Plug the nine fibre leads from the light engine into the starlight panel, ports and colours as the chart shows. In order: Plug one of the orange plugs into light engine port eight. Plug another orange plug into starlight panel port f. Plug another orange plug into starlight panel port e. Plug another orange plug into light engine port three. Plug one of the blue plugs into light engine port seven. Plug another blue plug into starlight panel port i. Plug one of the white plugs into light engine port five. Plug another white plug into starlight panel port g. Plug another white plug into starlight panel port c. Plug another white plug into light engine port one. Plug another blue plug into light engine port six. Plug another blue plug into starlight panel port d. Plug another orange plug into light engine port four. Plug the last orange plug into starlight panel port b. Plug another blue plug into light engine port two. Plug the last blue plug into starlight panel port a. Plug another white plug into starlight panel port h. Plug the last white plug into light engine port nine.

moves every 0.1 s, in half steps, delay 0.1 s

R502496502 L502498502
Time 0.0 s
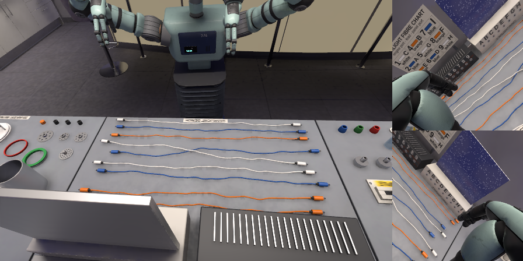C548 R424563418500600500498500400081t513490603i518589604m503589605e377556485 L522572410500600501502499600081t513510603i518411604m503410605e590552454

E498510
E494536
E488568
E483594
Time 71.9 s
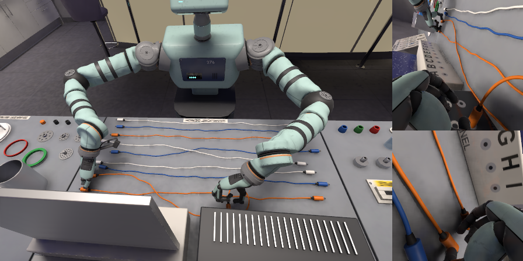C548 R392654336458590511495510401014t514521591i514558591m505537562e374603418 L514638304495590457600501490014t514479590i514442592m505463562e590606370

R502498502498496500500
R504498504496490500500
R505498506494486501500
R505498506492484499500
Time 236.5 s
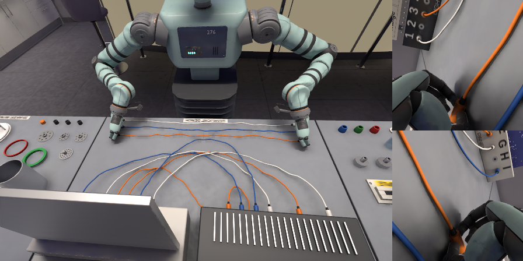C548 R402656387458591504491500400003t515527589i516549591m506536559e379615469 L597656368542591495512500599003t515473589i515451591m506463559e631608449

Lm500500497
Rm500500497 L500498502t500496499m500500497
Rt501505498i501495498
Rt501506498i501494498m500500498 Li500505498m500500498
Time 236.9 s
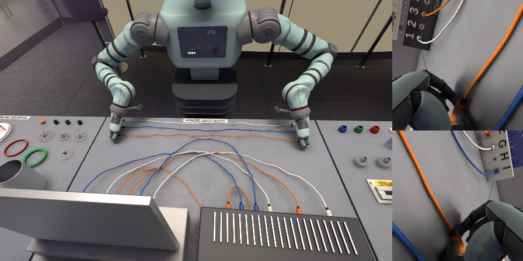C548 R402656387458591503491500400003t515527590i515549591m506536555e379615469 L597656368542591495512500599003t515473590i516451591m506463555e631607449

Rt501507497i501493497m500501498 Lt500494498i500506497m500500498
Rt501508497i501492497 Lt501493497i501507496m500499498
Rt501509496i502491496 Lt500494497i501506497
Rt501510496i502490495m500501499 Lt500496498i501505498
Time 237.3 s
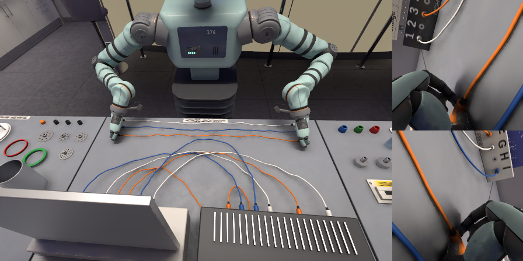C548 R402655387458591503491500400003t515528590i515549591m506537553e379615469 L597656368542591495512500599003t515473590i515451591m506462553e631608449

Lt500496499i501504498
hold
hold
R500486502500496500500 L498486502500504500500t501494497i501506497
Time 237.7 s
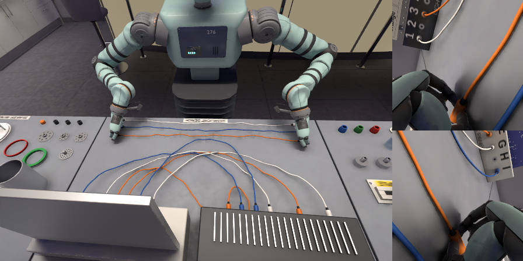C548 R402655387458591503491500400003t515528590i515549591m506538553e379615469 L597656368542591495512500599004t515473590i516451591m506462553e631607449

R500472500500492502500 L496472502500508498500t501492497i501507497
R502466500500490502500t501507497i501493496 L496466500502508498500t501496498i501504498
R502466500502490500500t501504499i501495498 L496464498502510498500
R504468498502488500500 L494468499500512500500
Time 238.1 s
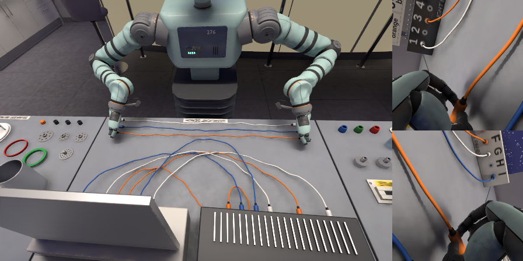C548 R402649386457590501498501400003t515528590i515549591m506538553e376611468 L596649368543590493519499598004t515473590i516451591m506462553e633602448

R508472497502486502500 L494472499500514500500t500496499i500504498
R512474495502484502500 L494472499502516498500
R515472490500482502500 L491472495502516498500
R519472488502480502500 L489474491502518498500
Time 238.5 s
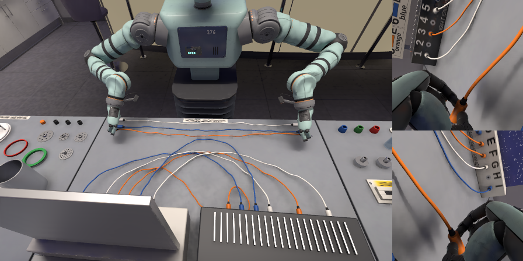C548 R404644384456590497511502401004t515527591i516549592m506538553e373606466 L594644366542590488530498595004t515473590i515451591m506462553e635595446

R523472486502478500500 L485474487502522498500
R528472481502476500500 L482472484502524498500
R534474476504474502500 L480472482502524498500
R537474470504474502500 L478472478502526498500
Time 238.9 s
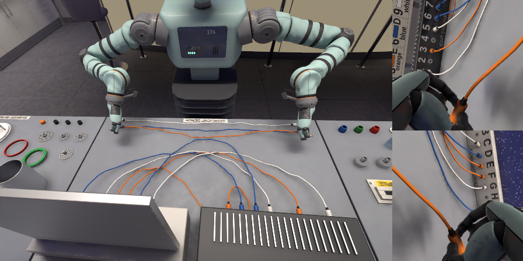C548 R411638380456589491529505404004t515527591i516549592m506538553e372603459 L590638362542589482547496588004t515473590i515451591m506462553e636589442

R541474468502472502500t501505498 L476474476502528498500
R545474463502470502500t501507497i501493496 L475476472502528498500
R550474461504470502500t501508497i501492496 L473476471502528498500
R552478459504470502500t501509496i501491495 L471476467502530498500
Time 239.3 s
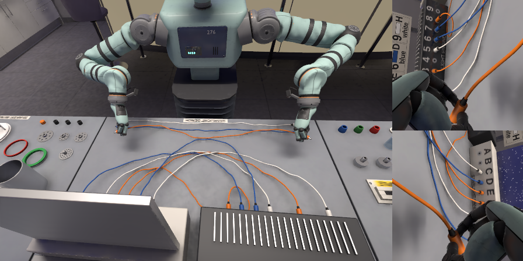C548 R421633371457589484549508413003t515527590i515549592m506538553e374603446 L585633356539589475564493576004t515473590i515451591m506462553e635586435

R550480457502470502500t501510496 L471480467502530498500t501495498i501505498
R550484457502470500500t501511495i502490494 L473484467502530498500t501493497i501506497
R552486457502470500500 L472486465502528498500i501507496
R548488459502470502500t501510495 L472488465502528498500t501491496i502508496
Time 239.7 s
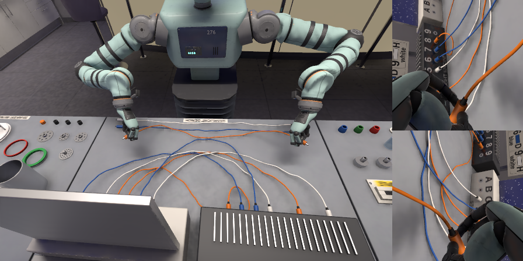C548 R433630361460589477568511427003t515528590i515549592m506538553e379605432 L578630347535588468580489559003t515473590i515451591m506462553e633587426

R542492460502472502500 L473492467502526498500t501491496i502509495
R540494460502474502500 L473496467502526498500t501490496
R542498460504474502500 L473498467502526498500i501510495
R542502456502474500500e540514454 L474502464502524498500
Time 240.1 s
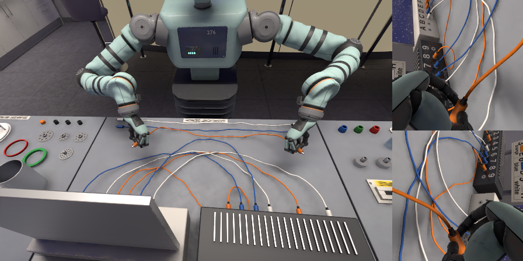C548 R443630351463589471581515443003t515528590i515549592m506538553e385606420 L572630339530588464590486541003t515472590i516451591m506462553e629591417

R541504452502474500500 L476508462502524498500
R543508451502476502500 L476510460502524498500
R544514453502476502500 L474510460500522498500
R540516454500476500500 L474512460500520498500
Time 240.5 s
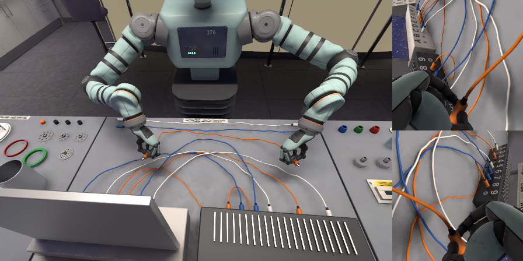C548 R453632339468589467590518461003t515528590i515549592m506538553e395608410 L566633329524588460596484524003t515472590i515451592m506462553e622596408

R537516452500478500500 L476512460502520498500
R534516454502480502500 L478512460500520498500
R528514455500482502500 L480516462500518498500
R524514455500484500500 L480516464500516498500
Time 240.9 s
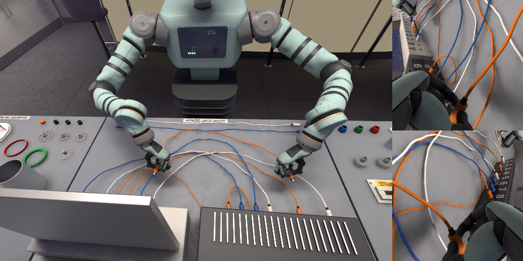C548 R461636328473589464595519476003t515528590i515549592m506538553e405608402 L562637319519589458598483509003t515472590i515451592m506462553e614600399

R520516458500486500500 L482514466500514498500
R514516462500488500500 L483514468500512498500
R511514467500490500500 L485514469500510498500
R507512467500492502500 L487512471500508498500
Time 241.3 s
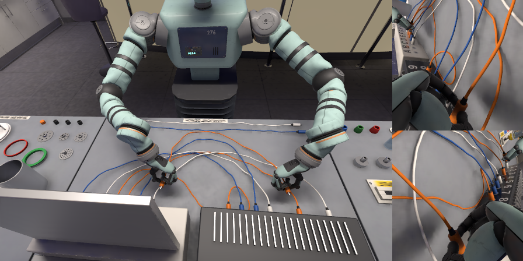C548 R465640319477590462597519486003t515528590i515549592m506538553e414607397 L558641311516589457598481499003t515472590i515451592m506462553e605602392

R505512469500492502500 L489512473500508500500
R503514472498494500500 L489512475500506500500
R501514474498496500500 L492512477498504498500
R502512478500496500500 L492510477498504498500
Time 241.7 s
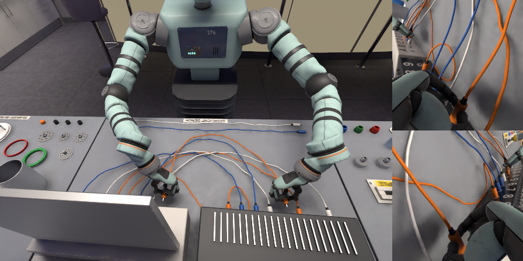C548 R466644311478590461598520491003t515528590i515549592m506538553e421606393 L556645305514589457598481494003t515472590i515451592m506462553e598602388

R500510482500496500500 L492508481t501491496
R499504490 L495504490500502500500t501490496i502510494
Rt500506498i501492496 Lt501493497i502508496
Rt500503499i501495497 Lt500496499i501505498
